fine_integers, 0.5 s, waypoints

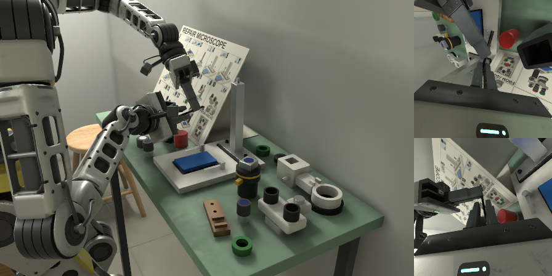R 378 2 109, 84 49 -23, 15 -62 -77, 13. L 416 10 121, 15 -62 -77, 24 78 -58, 5. Base. Camera 78 -847 484, 36 82 -44, 92 -40 -1
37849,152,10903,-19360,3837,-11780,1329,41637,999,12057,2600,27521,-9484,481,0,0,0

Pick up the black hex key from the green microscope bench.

37762,128,11012,-19470,3798,-11771,29,41644,995,12022,2601,27516,-9487,0,-7,-6,0
